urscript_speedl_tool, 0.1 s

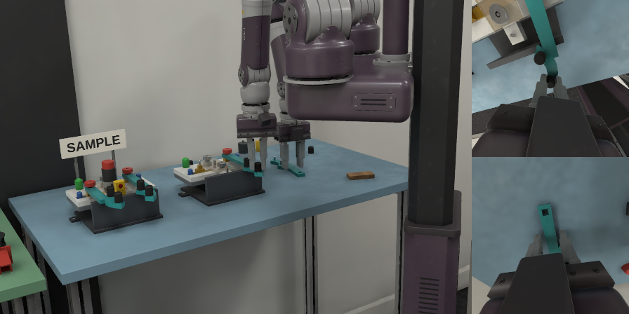R 140 504 1683, 0 100 0, -95 0 -31, 36. L 34 427 1432, 0 100 1, 100 0 1, 17. Base. Camera 527, -1 27 96, 100 5 0

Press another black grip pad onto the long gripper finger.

speedl(in_tool([0.005, -0.008, 0.024, 0.00, 0.00, 0.00]), a=5) # right
rq_move(157) # right
speedl(in_tool([0.000, 0.000, 0.000, 0.00, 0.00, 0.00]), a=5) # left
rq_move(255) # left
set_base([0.000, 0.000, 0.00])
